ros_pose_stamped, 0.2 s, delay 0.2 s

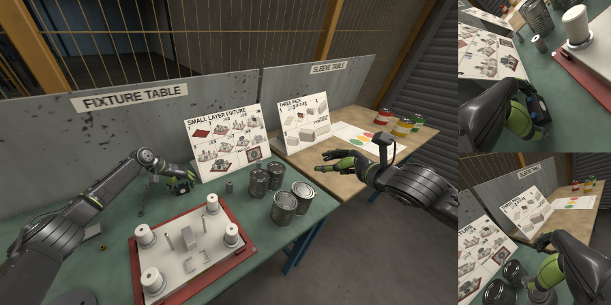R 519 -304 240, 56 60 -57, 74 -68 1, 60, tips 15 9 124, 24 85 125, 6 84 125, -10 40 66, -21 39 60. L 598 205 29, -1 1 -100, -47 88 1, 75, tips 15 -2 124, 23 -92 125, 7 -92 125, -10 -40 66, -21 -39 59. Base. Camera 110 -1 583, 80 0 -60, 0 -100 0
right_pose: {position: {x: 0.5189, y: -0.3045, z: 0.2399}, orientation: {x: -0.812, y: -0.358, z: -0.424, w: 0.183}}
right_gripper: {position: 0.0604}
right_thumb: {thumb_x: 0.0146, thumb_y: 0.0088, thumb_z: 0.1243}
right_index: {index_x: 0.0240, index_y: 0.0846, index_z: 0.1255}
right_middle: {middle_x: 0.0058, middle_y: 0.0838, middle_z: 0.1250}
right_ring: {ring_x: -0.0097, ring_y: 0.0401, ring_z: 0.0658}
right_little: {little_x: -0.0213, little_y: 0.0387, little_z: 0.0599}
left_pose: {position: {x: 0.5983, y: 0.2050, z: 0.0287}, orientation: {x: 0.241, y: -0.971, z: -0.006, w: 0.002}}
left_gripper: {position: 0.0746}
left_thumb: {thumb_x: 0.0152, thumb_y: -0.0021, thumb_z: 0.1241}
left_index: {index_x: 0.0233, index_y: -0.0917, index_z: 0.1253}
left_middle: {middle_x: 0.0066, middle_y: -0.0916, middle_z: 0.1251}
left_ring: {ring_x: -0.0098, ring_y: -0.0397, ring_z: 0.0660}
left_little: {little_x: -0.0214, little_y: -0.0393, little_z: 0.0595}
base: {forward: 0.0000, left: 0.0000, turn_left: 0.000}

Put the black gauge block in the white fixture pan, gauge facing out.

right_pose: {position: {x: 0.5188, y: -0.3045, z: 0.2400}, orientation: {x: -0.811, y: -0.358, z: -0.424, w: 0.183}}
right_gripper: {position: 0.0605}
right_thumb: {thumb_x: 0.0145, thumb_y: 0.0089, thumb_z: 0.1243}
right_index: {index_x: 0.0239, index_y: 0.0850, index_z: 0.1254}
right_middle: {middle_x: 0.0057, middle_y: 0.0845, middle_z: 0.1250}
right_ring: {ring_x: -0.0098, ring_y: 0.0400, ring_z: 0.0657}
right_little: {little_x: -0.0211, little_y: 0.0386, little_z: 0.0599}
left_pose: {position: {x: 0.5982, y: 0.2050, z: 0.0289}, orientation: {x: 0.240, y: -0.971, z: -0.007, w: 0.002}}
left_gripper: {position: 0.0583}
left_thumb: {thumb_x: 0.0153, thumb_y: -0.0113, thumb_z: 0.1241}
left_index: {index_x: 0.0233, index_y: -0.0829, index_z: 0.1253}
left_middle: {middle_x: 0.0065, middle_y: -0.0829, middle_z: 0.1251}
left_ring: {ring_x: -0.0098, ring_y: -0.0397, ring_z: 0.0661}
left_little: {little_x: -0.0206, little_y: -0.0391, little_z: 0.0591}
